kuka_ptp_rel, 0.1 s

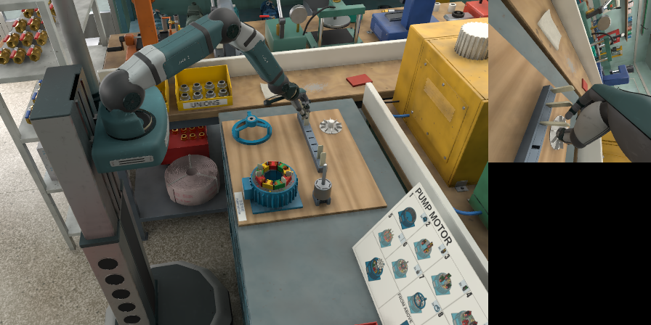R joints -30 71 78 -14 -42, 667 334 95, 43 -22 -88, 46 89 0, 11, tips 15 29 124, 15 66 126, 6 44 74. Torso joints 859. Base. Camera 250 -994 1113, 9 73 -68, 99 -15 -4

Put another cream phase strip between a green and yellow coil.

GRIP(10.6)
